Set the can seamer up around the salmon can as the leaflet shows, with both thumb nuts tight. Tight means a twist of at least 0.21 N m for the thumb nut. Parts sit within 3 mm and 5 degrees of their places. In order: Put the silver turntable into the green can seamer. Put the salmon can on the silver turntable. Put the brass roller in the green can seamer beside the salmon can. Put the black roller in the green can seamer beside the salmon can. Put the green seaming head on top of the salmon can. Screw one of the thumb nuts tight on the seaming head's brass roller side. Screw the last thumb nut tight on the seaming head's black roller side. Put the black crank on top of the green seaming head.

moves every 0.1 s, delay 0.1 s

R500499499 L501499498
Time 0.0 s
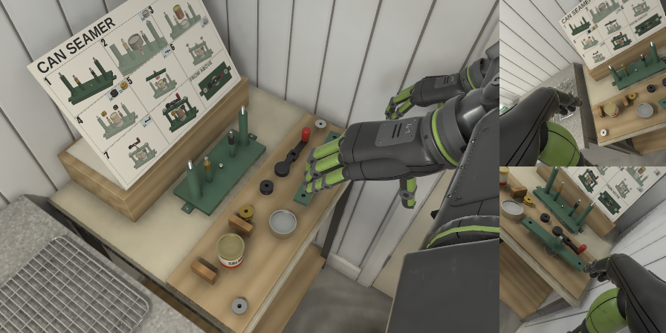C554 R587661396501600500408501539096t515488623i521606624m504606625r487607622l472604602e649667358 L534608323500600500592500462096t515512623i521394624m504394625r487393622l472396602e520550246

B502504500
B506513500
R499498497 B511525500
R497497495 B515537500
B519546500
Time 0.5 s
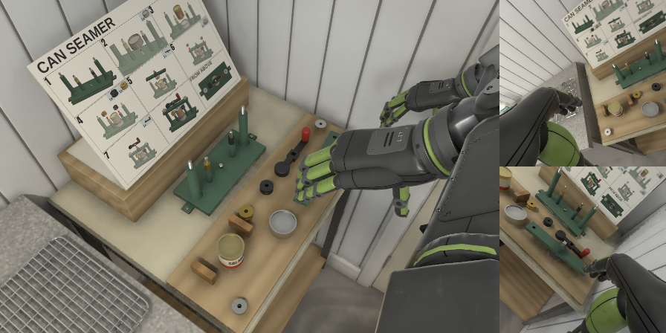C554 R580661389500600500408500540096t515488623i521606624m504606625r487607622l472604602e641667350 L527608316500600500592500462096t515512623i521394624m504394625r487393622l472396602e512550237

B523553500
B524556500
B524555500
B522551500
L503499502 B519545500
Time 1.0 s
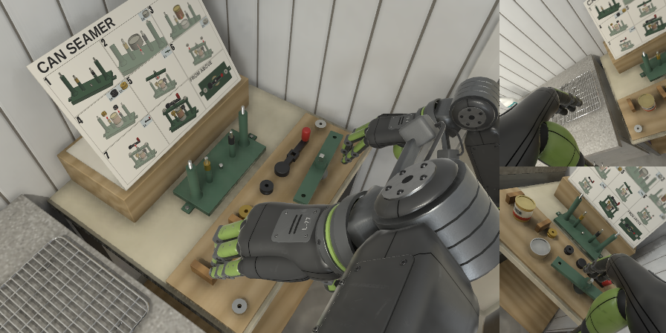C554 R554661364501600500408501539096t515488623i521606624m504606625r487607622l472604602e618667328 L501608291500600500592500462096t515512623i521394624m504394625r487393622l472396602e489550216

B515536500
B511525500
B505512500
hold
hold
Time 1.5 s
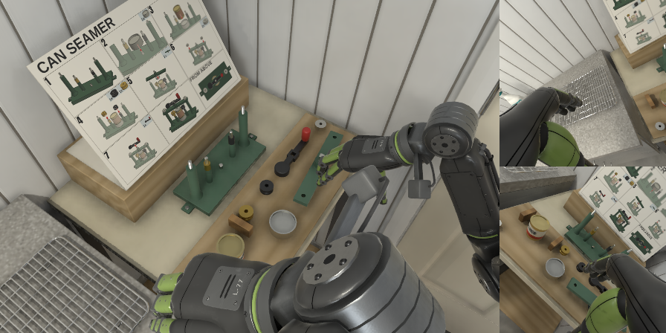C554 R547661357501600500408501539096t515488623i521606624m504606625r487607622l472604602e610667319 L494608284500600500592500462096t515512623i521394624m504394625r487393622l472396602e481549208

hold
hold
hold
hold
hold
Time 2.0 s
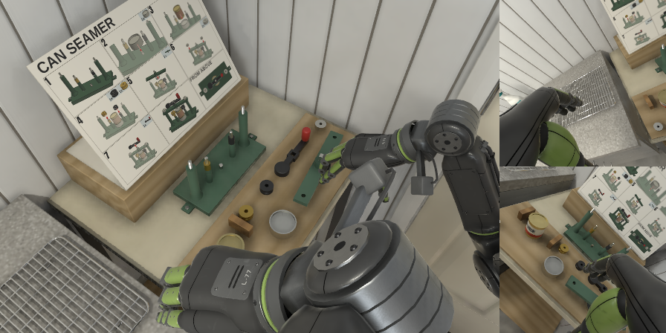C554 R548661358501600500408501539096t515488623i521606624m504606625r487607622l472604602e610667320 L494608284500600500592500462096t515512623i521394624m504394625r487393622l472396602e480550207

hold
hold
hold
hold
Ri501500500r500487501l500497502
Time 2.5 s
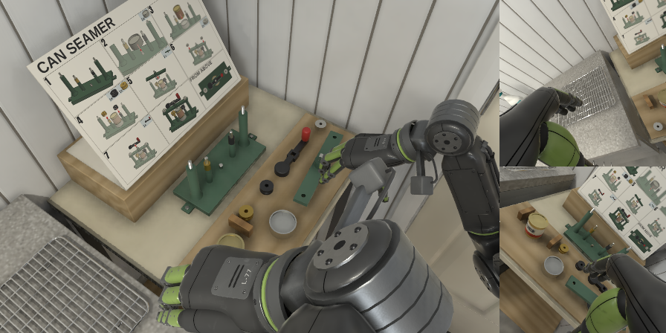C554 R548661358501600500408501539096t515488623i521606624m504606625r487607622l472604602e610667320 L494608285500600500592500462096t515512623i521394624m504394625r487393622l472396602e480550208

Ri502500500m501500500r500460494l502476507
Ri502500500m502500500r502439468l506444494
Rr503450451l507439465
Rr502477453l504463454
Rl501491465
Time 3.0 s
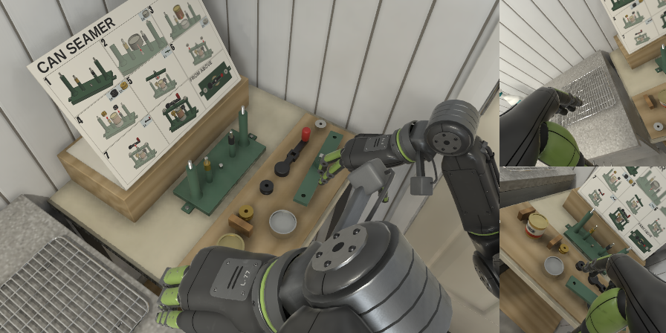C554 R548661358501600500408501539096t515488623i523606624m506606625r490540571l478537568e610667320 L494608285500600500592500462096t515512623i521394624m504394625r487393622l472396602e480550208

Rr500500491l500500488
Rt500502501i501497501m500498500l501501495
R494504499500501500500t500512501i500485501m500488500e504499500
R486511499500503500500t500511501e508497500
R477519500500505500500t500513501i500489500m500488500e502500497
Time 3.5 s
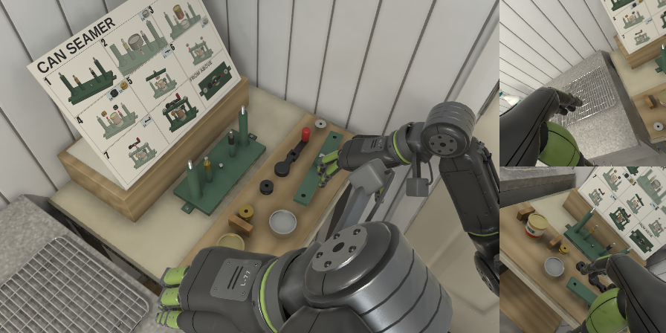C554 R545664358501600500409501541082t515497624i523592626m506596625r490540566l479539560e611667320 L494608285500600500592500462096t515512623i521394624m504394625r487393622l472396602e480550208

R471526501500506501500t500503500i500501500m500499500e492506493
R467529501501506501500t500513501i500496501m500493500r500500498l500500498e484510491
R465529501501507501500t500504500i500497500m500495500r500500499l500500499
R465529501501507501500t500511500i500494500m500494500r500500499
R466529501501507501500t500497499i500502499m501499500
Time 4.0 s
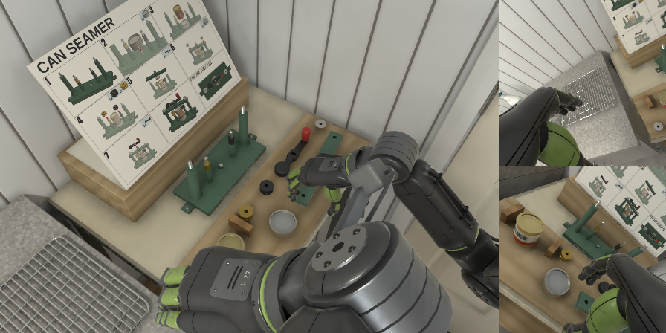C554 R527680359501600500415501552064t515509625i523587626m506588625r490540565l479539559e603671316 L494608285500600500592500462096t515512623i521394624m504394625r487393622l472396602e480550208

R472524500500506501500t500497500i500501500r500500501l500500501
R479517499500504501500t500495500
R487509500i500499500 L501499498
R496503499501501500500
R500499499
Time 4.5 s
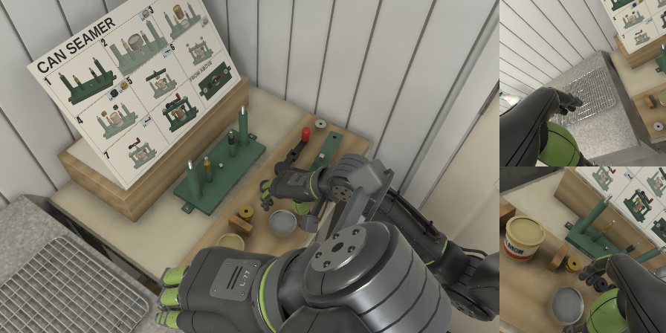C554 R517688359500600500418500557067t515506625i523587626m507588625r490540566l478539560e596673313 L494608285500600500592500462096t515512623i521394624m504394625r487393622l472396602e481550208

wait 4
R500498498
hold
R501498498
R501498499
hold
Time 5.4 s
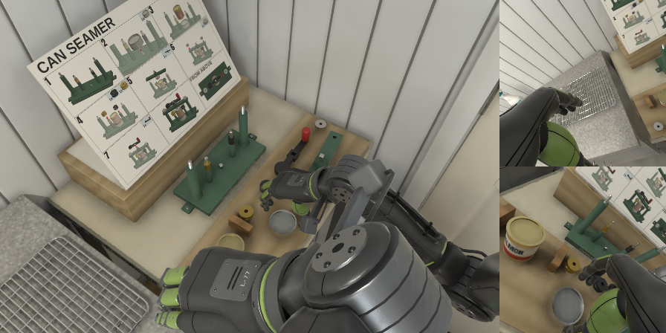C554 R517688359500600500418500557067t515506625i523587626m507588625r490540566l478539560e596673313 L494608285500600500592500462096t515512623i521394624m504394625r487393622l472396602e480550208

R500502499
R500512498
R500520498500500501500
R500522498
R501519498
